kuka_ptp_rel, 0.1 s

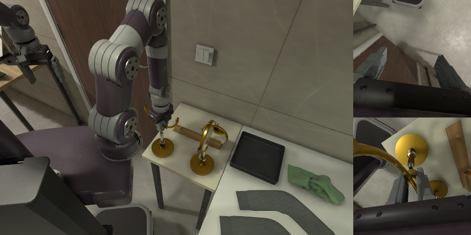R joints 32 21 37 122 2 1 108, 268 -318 176, -1 1 -100, 62 -79 -1, 21. L joints -19 -9 24 109 0 56 19, 338 92 419, 0 0 -100, 0 100 0, 94. Torso joints 842. Base. Camera -332 -322 891, 67 -7 -74, -10 -100 0

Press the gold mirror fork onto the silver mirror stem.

R: PTP_REL {A1 -0.72, A2 0.80, A3 0.52, A4 -0.73, A5 0.17, A6 -0.58, A7 0.56}
R: GRIP(0.0)
L: PTP_REL {A1 0.00, A2 0.06, A3 0.00, A4 -0.05, A5 0.00, A6 0.01, A7 0.01}
